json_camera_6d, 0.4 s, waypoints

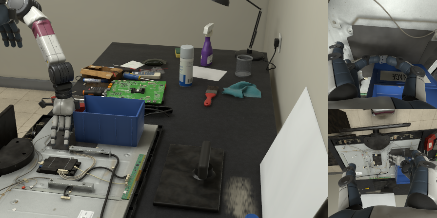R -508 -188 1463, -2 90 43, 16 -42 89, 126, tips 0 -75 145, 23 74 147, 0 74 147, -23 74 147. L -352 89 1715, 3 92 39, 17 -39 91, 12, tips 0 17 129, 23 -89 139, 0 -12 131, -23 -87 141. Camera 1669, 2 -90 -43
{"right": {"position": [-0.508, -0.188, 1.463], "rotation": [-0.987, -0.084, 0.136, 0.159, -0.417, 0.895], "gripper": 0.126, "thumb": [0.000, -0.075, 0.145], "index": [0.023, 0.074, 0.147], "middle": [0.000, 0.074, 0.147], "ring": [-0.023, 0.074, 0.147]}, "left": {"position": [-0.352, 0.089, 1.715], "rotation": [-0.985, -0.039, 0.170, 0.172, -0.388, 0.905], "gripper": 0.012, "thumb": [0.000, 0.017, 0.129], "index": [0.023, -0.089, 0.139], "middle": [0.000, -0.012, 0.131], "ring": [-0.023, -0.087, 0.141]}}

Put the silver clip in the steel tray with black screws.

{"right": {"position": [-0.508, -0.188, 1.463], "rotation": [-0.987, -0.085, 0.136, 0.159, -0.418, 0.895], "gripper": 0.126, "thumb": [0.000, -0.075, 0.145], "index": [0.023, 0.074, 0.147], "middle": [0.000, 0.074, 0.147], "ring": [-0.023, 0.074, 0.147]}, "left": {"position": [-0.353, 0.085, 1.713], "rotation": [-0.985, -0.041, 0.169, 0.172, -0.388, 0.905], "gripper": 0.000, "thumb": [0.000, 0.013, 0.128], "index": [0.023, -0.082, 0.143], "middle": [0.000, -0.007, 0.129], "ring": [-0.023, -0.091, 0.138]}}
